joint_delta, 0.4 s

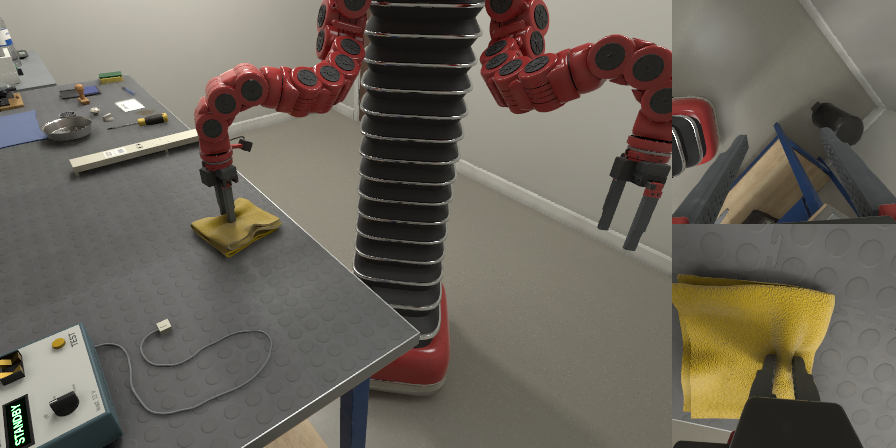R joints 64 5 -30 22 -60 -35 -27, 445 -422 925, 0 0 -100, -57 -82 0, 18. L joints 49 9 -31 26 -53 -39 -142, 542 371 1033, 24 -7 -97, 97 7 23, 80. Torso joints 872. Camera 1235 -34 1496, -80 -13 -58, -16 99 0

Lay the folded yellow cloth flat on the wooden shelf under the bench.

R500500501502500500493490 L499500500500499500500500
